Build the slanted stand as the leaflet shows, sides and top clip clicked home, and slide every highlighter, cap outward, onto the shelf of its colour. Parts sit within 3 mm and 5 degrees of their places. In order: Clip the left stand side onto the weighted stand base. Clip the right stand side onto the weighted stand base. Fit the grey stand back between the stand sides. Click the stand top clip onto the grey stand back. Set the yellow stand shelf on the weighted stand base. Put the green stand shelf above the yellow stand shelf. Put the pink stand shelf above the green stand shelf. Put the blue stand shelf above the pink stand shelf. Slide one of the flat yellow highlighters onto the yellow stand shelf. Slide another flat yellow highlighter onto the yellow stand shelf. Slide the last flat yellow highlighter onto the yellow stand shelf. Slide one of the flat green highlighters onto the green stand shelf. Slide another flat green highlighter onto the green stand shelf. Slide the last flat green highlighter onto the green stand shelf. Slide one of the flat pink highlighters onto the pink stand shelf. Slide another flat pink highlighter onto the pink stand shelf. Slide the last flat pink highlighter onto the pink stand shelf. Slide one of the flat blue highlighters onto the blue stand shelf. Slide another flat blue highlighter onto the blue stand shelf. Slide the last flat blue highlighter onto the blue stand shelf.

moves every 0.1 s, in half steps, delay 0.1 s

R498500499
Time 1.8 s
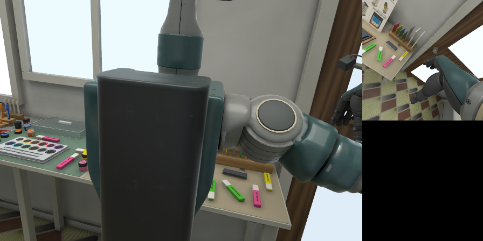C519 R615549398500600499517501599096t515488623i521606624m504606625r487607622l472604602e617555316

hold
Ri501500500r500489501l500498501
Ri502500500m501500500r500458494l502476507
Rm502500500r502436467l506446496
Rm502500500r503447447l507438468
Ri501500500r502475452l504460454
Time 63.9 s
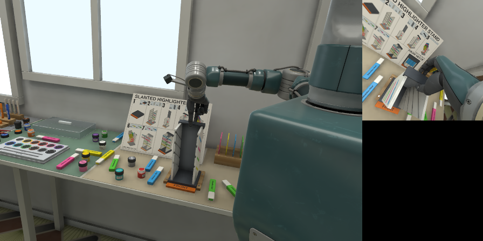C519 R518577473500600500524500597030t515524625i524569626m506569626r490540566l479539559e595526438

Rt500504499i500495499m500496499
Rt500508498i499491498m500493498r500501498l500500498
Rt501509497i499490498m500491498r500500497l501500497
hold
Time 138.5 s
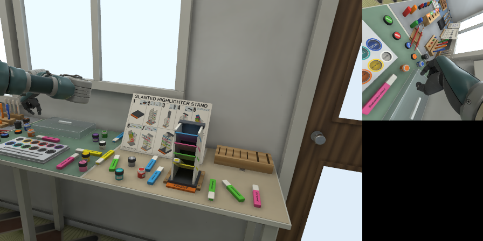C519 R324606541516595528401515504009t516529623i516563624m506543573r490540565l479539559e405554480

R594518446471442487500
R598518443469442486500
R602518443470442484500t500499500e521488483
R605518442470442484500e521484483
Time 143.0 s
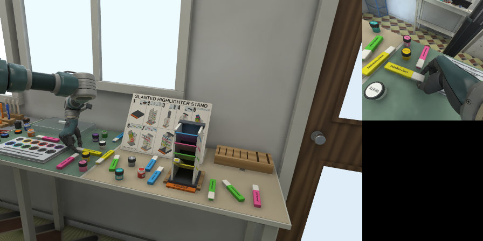C519 R387631508537593492481499402009t515530624i515565625m506544565r491540558l479540552e410548477

R513432486503518497500e529460480
R529440474507534494500e546466457
R545454463509550491500r500502499l500501500e552478442
R552466457509560489500e556482429
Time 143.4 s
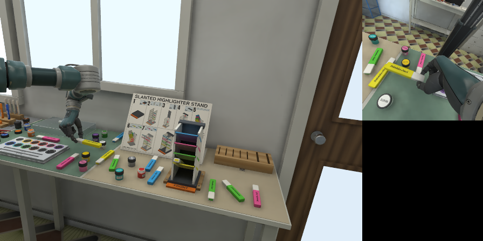C519 R390619505538592491469503405009t515530624i515565625m506545563r490541557l478541551e416542473

R555476456510564487500e551484426
R555482456509564484500
R555484456509564484500
R555488455507562484500
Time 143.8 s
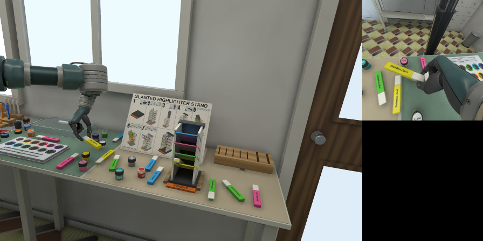C519 R403613496540589479431515430009t515530624i515565625m506545563r490543556l478542551e427538457

R558486458508562482500
R558486458508564482500
R558486458508562482500
R559488456508562482500
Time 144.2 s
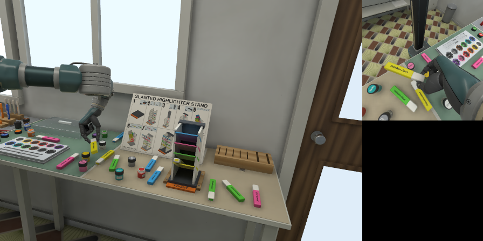C519 R417610485537586464408530476009t515530624i515565625m506545563r490543556l478542551e436536434

R559486456508562482500
R560486454506562481500
R558484454506562481500
R559484452507562479500
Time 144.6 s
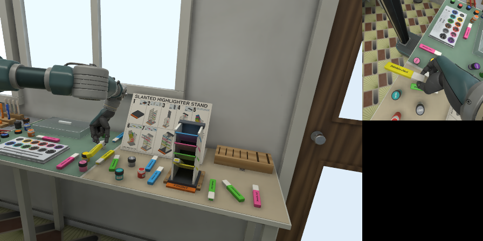C519 R430607475530583453412543521009t515530624i515565625m506545563r490543556l478542551e437535415

R558482449507562479500
R558482449506562481500e490506419
R556482448506562481500e485510421
R557482447506562481500e481510426
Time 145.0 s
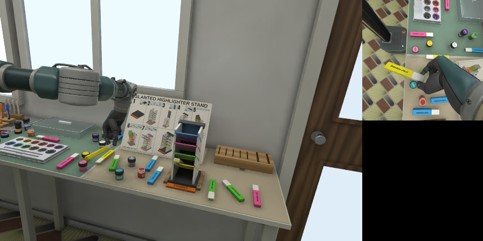C519 R443603465518582446439552559009t515530624i515565625m506545563r490543556l478542551e435535398

R555480446508562482500
R553480445508562482500
R552482442508564482500
R550484441507564484500e470518440
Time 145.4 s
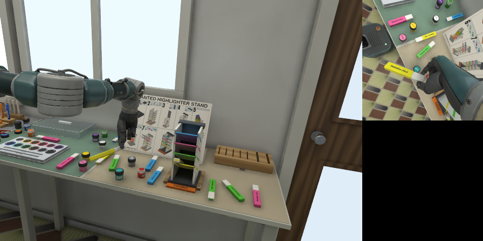C519 R453600455505584446475554580009t515530624i515565625m506545563r490543556l478542551e432536386

R550484441507562484500e471522443
R549486443507562484500e472514450
R548486441507562484500e472510455
R548486442510562483500
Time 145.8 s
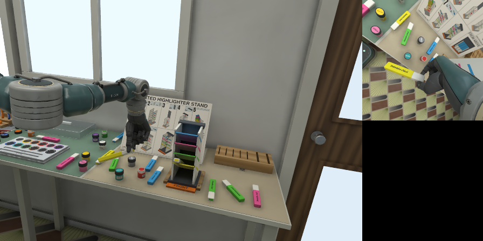C519 R465597442491587452522549584009t515530624i515565625m506545563r490543556l478542551e425539373

R547488444510564483500
R547490444509564484500
R548492447511562485500e477510472
R549492450512562483500e481514478
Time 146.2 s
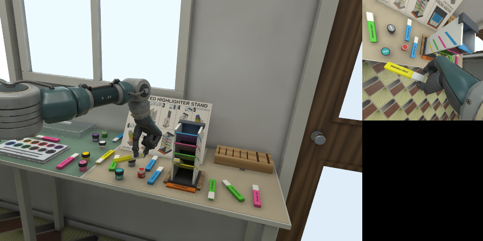C519 R476594429481593467568536563009t515530624i515565625m506545563r490543556l478542551e418541363

R550494452513562482500
R551496455515562481500
R553498460517560481500
R555500465517560481500e496514498
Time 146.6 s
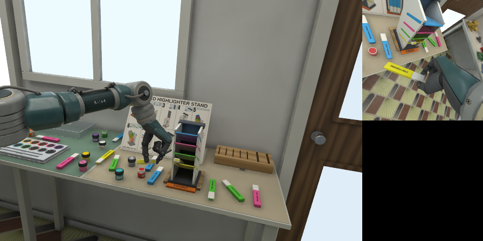C519 R487593421483597484592522533009t515530624i515565625m506545563r490543556l478542551e415542359

R557500471520560480500e499516502
R556502477521556479500e502516505
R550502487517544481500e505514509
R537502497514532484500
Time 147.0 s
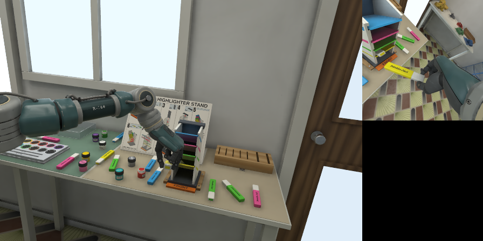C519 R501594415496600506599504489009t515530624i515565625m506545563r490543556l478542551e414546359

R520500500509518491500
R505500502503508497500
hold
hold
